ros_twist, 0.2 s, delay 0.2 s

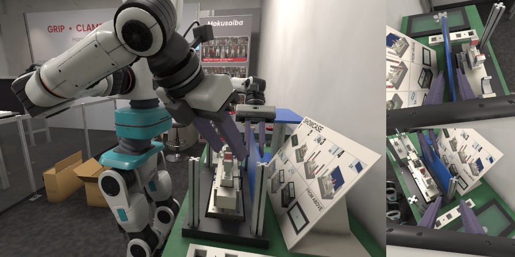R 508 -454 1083, 32 55 -77, 87 -50 0, 48. L 550 -183 980, 9 -61 -79, -99 -14 0, 30. Base. Camera 568 -836 1223, -32 91 -25, 94 33 0

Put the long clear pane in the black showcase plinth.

right_twist: {linear: {x: 0.000, y: 0.000, z: 0.000}, angular: {x: 0.00, y: 0.00, z: 0.00}}
right_gripper: {position: 0.048}
left_twist: {linear: {x: -0.008, y: 0.054, z: 0.136}, angular: {x: 0.00, y: 0.00, z: 0.00}}
left_gripper: {position: 0.030}
cmd_vel: {linear: {x: 0.000, y: 0.000}, angular: {z: 0.00}}
